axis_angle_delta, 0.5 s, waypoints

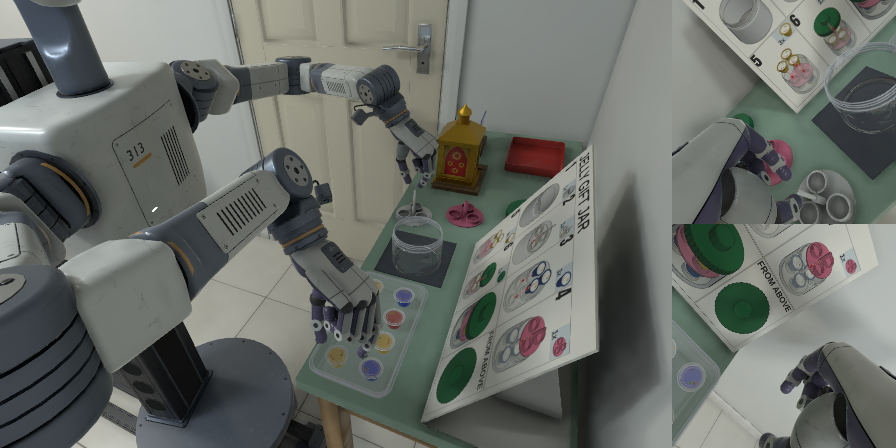R 471 -199 153, -8 -38 -92, 98 -22 0, 27, tips 15 17 124, 15 76 125, 6 44 75, -10 40 66, -21 40 60. L 533 285 99, 0 0 -100, -91 41 0, 6, tips 15 -31 123, 16 -62 124, 6 -44 73, -10 -40 65, -22 -39 59. Base. Camera 568 -510 602, -22 76 -61, 97 22 -8

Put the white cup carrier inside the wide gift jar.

right position: 0.0 0.0 0.0; gripper: 2.7; thumb: 0.0 0.1 0.0; index: -0.1 0.0 0.0; middle: 0.0 0.0 -0.1; ring: 0.0 0.0 0.1; little: 0.0 0.0 0.0
left position: -0.1 0.1 -2.9; rotation: 0.99 -0.17 0.01 0.7; gripper: 1.9; thumb: 0.0 0.8 0.1; index: -0.1 -0.9 0.1; middle: 0.0 0.0 0.1; ring: 0.0 0.0 0.1; little: 0.0 0.0 0.1
base: 0.0 0.0 0.0
